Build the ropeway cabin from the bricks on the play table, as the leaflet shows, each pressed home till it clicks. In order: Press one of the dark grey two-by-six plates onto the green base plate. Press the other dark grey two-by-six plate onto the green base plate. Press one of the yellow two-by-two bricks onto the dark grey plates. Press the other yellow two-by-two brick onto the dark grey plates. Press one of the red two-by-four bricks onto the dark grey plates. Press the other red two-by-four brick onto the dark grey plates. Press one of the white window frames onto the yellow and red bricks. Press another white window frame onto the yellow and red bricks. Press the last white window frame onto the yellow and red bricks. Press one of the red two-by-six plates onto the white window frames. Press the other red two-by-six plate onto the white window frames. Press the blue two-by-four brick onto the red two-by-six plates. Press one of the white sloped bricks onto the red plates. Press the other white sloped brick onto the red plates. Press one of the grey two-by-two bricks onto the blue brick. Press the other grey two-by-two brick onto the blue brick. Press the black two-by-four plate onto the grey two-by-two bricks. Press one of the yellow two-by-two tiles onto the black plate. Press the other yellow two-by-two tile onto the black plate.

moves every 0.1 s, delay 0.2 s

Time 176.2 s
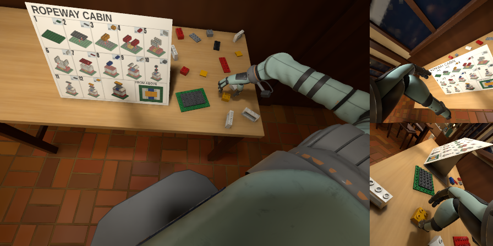C565 R559635349499600500404499529046t512510604i518569605m504568605e621572285 L453527312500600500550500413081t513510603i518411604m503410605e414484236 E470555

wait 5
R500498499
hold
R500498499
hold
hold
R499502499
R498506499
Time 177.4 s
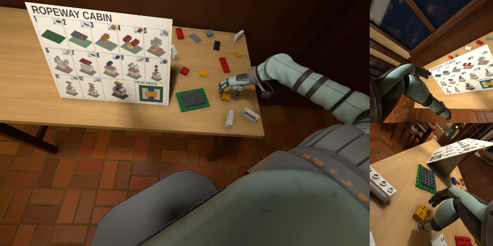C565 R560637349500600500404500527046t512510604i518569605m504568605e620573285 L453527312500600500550500413081t513510603i518411604m503410605e414484236 E470555

R498507500
R498507500
R499505499
R500503499
hold
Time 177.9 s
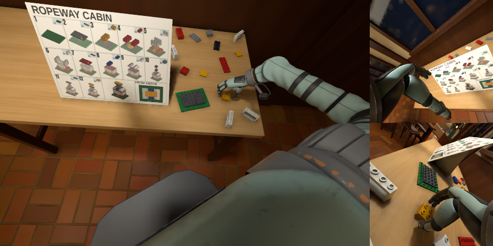C565 R560641349500600500404500527046t512510604i518569605m504568605e619576285 L453527312500600500550500413081t513510603i518411604m503410605e414484235 E470555

hold
hold
Rt500506500i500495500m500495500
hold
Ri500495500m500495500
Rt500505500i500495500m500495500
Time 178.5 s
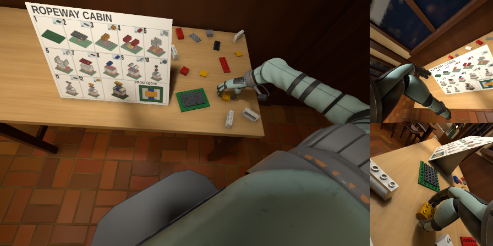C565 R560642349500600500404500527042t512512605i518567605m504566605e619577285 L453527312500600500550500413081t513510603i518411604m503410605e414484235 E470555

Ri500495500m500495500
Rt500504500i500495500m500495500
Rt500504500i500495500m500495500
Rt500501500i500499500m500499500
Rt501514497i500492498m500496499
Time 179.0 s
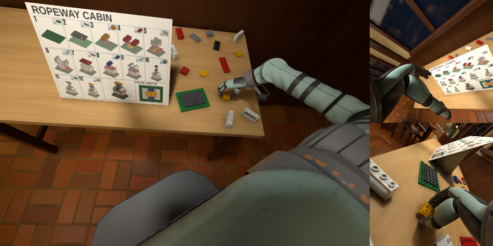C565 R560642349500600500404500527029t512518605i518559606m504559606e619577285 L453527312500600500550500413081t513510603i518411604m503410605e414484236 E470555

Rt503527491i500484495m500492497
Rt504536485i499478492m500488495
Rt504534485
Rt504534485i499476491m500486495
Rm501486495
hold
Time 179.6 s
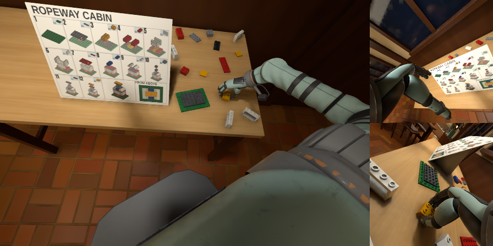C565 R560642349500600500404500527026t513521604i517558605m503559605e619577285 L453527312500600500550500413081t513510603i518411604m503410605e414484235 E470555

hold
hold
hold
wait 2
R500492499
R498485498
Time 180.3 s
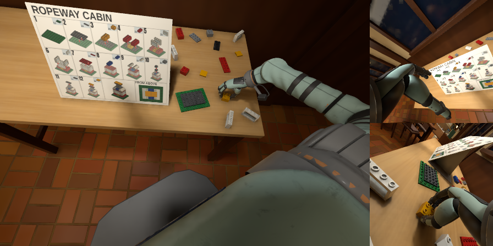C565 R560642349500600500404500527025t513521604i519558605m504559605e619577285 L453527312500600500550500413081t513510603i518411604m503410605e414484235 E470555

R492481498500497500500
R485479499500493500500
R476484499500489500500
R467491499500486501500
R463495498500484501500
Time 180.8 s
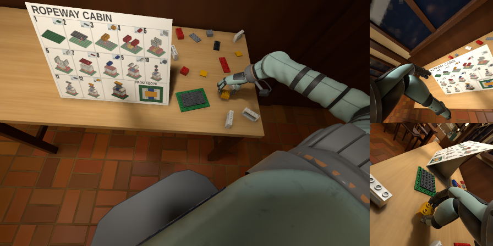C565 R556635349500600500402500522025t513521604i519558605m504559605e619573288 L453527312500600500550500413081t513510603i518411604m503410605e414484236 E470555

R462497498500483501500
R462497498500483501500
R463497498500484501500
R468499498500486501500
R476502498500490500500
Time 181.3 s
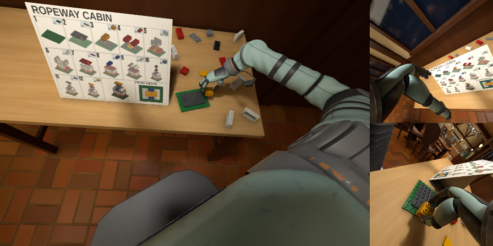C565 R537633349499600500400499492025t513521604i519558605m504559605e609578300 L453527312500600500550500413081t513510603i518411604m503410605e414484235 E470555

R483505498500493500500
R488506498500496500500
R491504498500498500500
R494502499
R497500499501499501500
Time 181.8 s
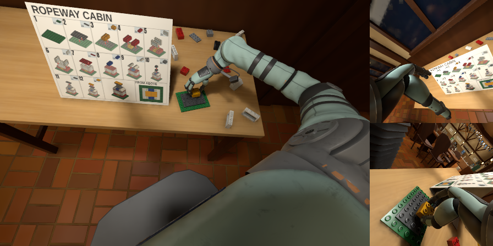C565 R524635348499600499403499474025t513521604i519558605m504559605e599583307 L453527312500600500550500413081t513510603i518411604m503410605e414484235 E470555

hold
R500498499500500500500
hold
hold
R499499499
R499500499
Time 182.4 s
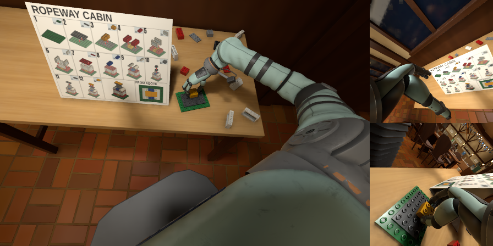C565 R522636348498600499404498473025t513521604i519558605m504559605e597584308 L453527312500600500550500413081t513510603i518411604m503410605e414484235 E470555

R499500500
R499500500500500499500
R499499499
hold
hold
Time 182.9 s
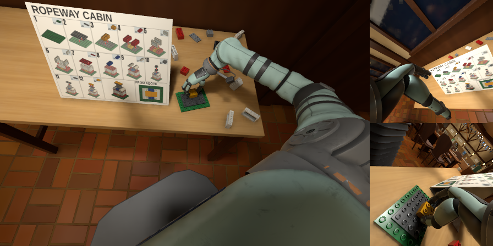C565 R522637349499600499404499473025t513521604i519558605m504559605e597585308 L453527312500600500550500413081t513510603i518411604m503410605e414484235 E470555

hold
R500499499
R500500499
R500500498
R500500498
R500500499
R500501499
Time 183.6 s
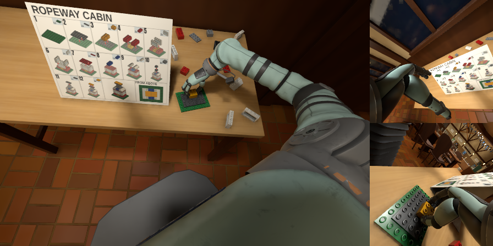C565 R522638348499600499404499473025t513521604i519558605m504559605e597585308 L453527312500600500550500413081t513510603i518411604m503410605e414484235 E470555

R500501498
R500502498
R500503499
R500503499
R500504499
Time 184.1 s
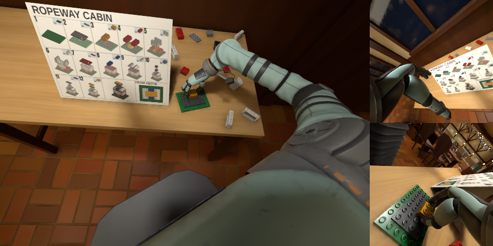C565 R522638349499600499404499473025t513520604i519558605m504558605e597585308 L453527312500600500550500413081t513510603i518411604m503410605e414484236 E470555

R500505499
hold
R500503498
hold
hold
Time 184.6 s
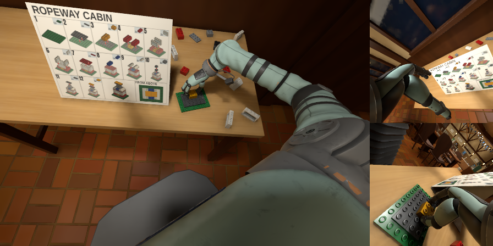C564 R522639349499600499404499473025t513520604i519558605m504558605e596586308 L453527312500600500550500413081t513510603i518411604m503410605e414484236 E470555

R500502499t504527490i498482494m500490496
R500501499t501510498i499494499m500496499
Rt500499500i500501500m500501500
R501500499t500499500i501501500
Rt500499500i501502500m500502500
R500499499t500498500i501502500m500502500
Rt500494500i500505500m500506500
Rt500490500i500510500m500511500
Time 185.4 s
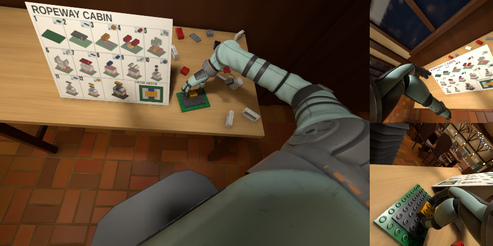C565 R522639348499600499404499473031t512517604i519560605m504560605e597586308 L453527312500600500550500413081t513510603i518411604m503410605e414484235 E470555

Rt500493500i499507500m500507500
hold
Rt501500500
Rt500501500
R500497499
R500493499
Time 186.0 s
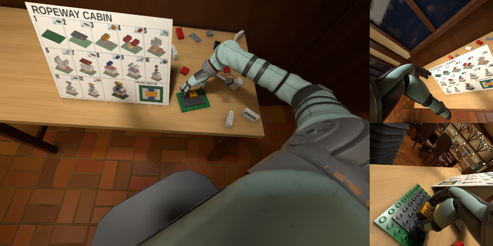C565 R522639348499600499404499473047t513509604i518568605m504569605e596586308 L453527312500600500550500413081t513510603i518411604m503410605e414484235 E470555

R501488500
R506483501500501500500
R513479502500503500500
R524479504500505500500
R533481506500506500500
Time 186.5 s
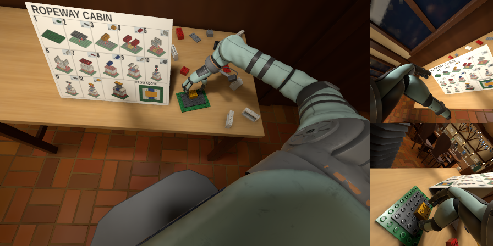C565 R524634349499600499403499474046t512510604i518568605m504569605e598583308 L453527312500600500550500413081t513510603i518411604m503410605e414484235 E470555

R539485509500507500500
R542488510500507500500e518487487
R538490508500507499500
R532492507500506499500
R523493504500504499500
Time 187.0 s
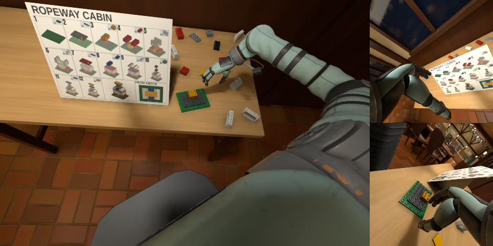C565 R544626354499600499401499486046t512510604i518568605m504569605e609574302 L453527312500600500550500413081t513510603i518411604m503410605e414484235 E470555

R514494502
R506496500501501500500
hold
hold
R500498499
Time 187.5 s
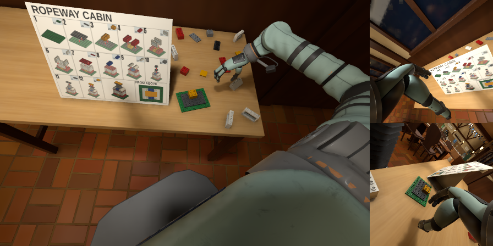C565 R553623356499600500400499492046t512510604i518568605m504569605e614569299 L453527312500600500550500413081t513510603i518411604m503410605e414484235 E470555

B501500501
B508497506
B522491516
B535486526
B544482532
R498502504499500499500 B548481534
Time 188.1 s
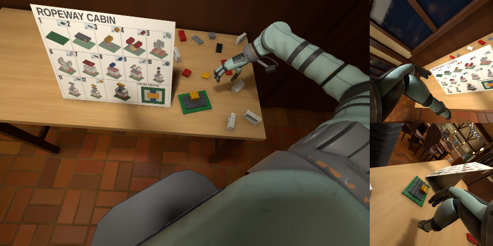C564 R553623358499600501400499492046t512510604i518568605m504569605e613570302 L453526313500600501550501413081t513510603i518411604m503410605e413484239 E470555

B546482533
B538485527
B525490518
hold
hold
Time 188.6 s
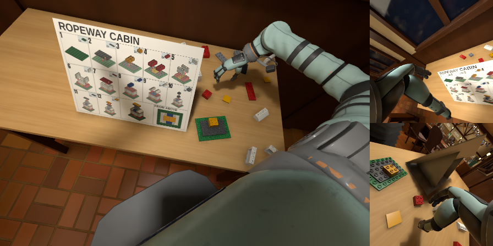C565 R553624355500600499400500492046t512510604i518568605m504569605e614569296 L453527312500600499550499413081t513510603i518411604m503410605e414483233 E470555

hold
hold
hold
hold
hold
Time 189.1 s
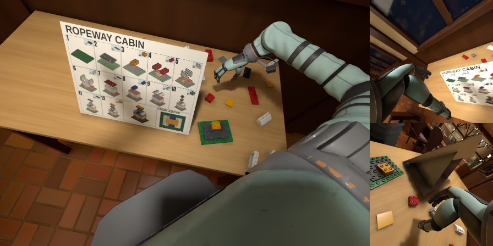C564 R553623356500600500400500492046t512510604i518568605m504569605e613569300 L453526312500600500550500413081t513510603i518411604m503410605e414484236 E470555

hold
hold
hold
R496499506
R491499514
